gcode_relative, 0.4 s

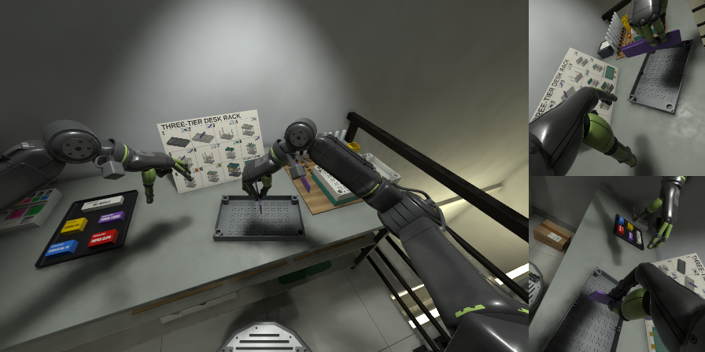R 450 22 195, 0 0 -100, 0 100 0, 0, tips 15 37 125, 24 50 125, 6 53 125, -10 43 56, -22 42 51. L 453 270 225, -1 0 -100, -77 64 0, 96, tips 15 12 123, 23 -106 124, 6 -106 125, -10 -40 66, -21 -39 60. Base. Head 0 43. Camera 107 2 594, 73 0 -68, 0 -100 0

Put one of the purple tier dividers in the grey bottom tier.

T1 G91 G1 X-0.4 Y-2.5 Z-36.3 A6.0 B0.9 C-3.8 S0.0
T2 G91 G1 X-0.4 Y0.2 Z0.2
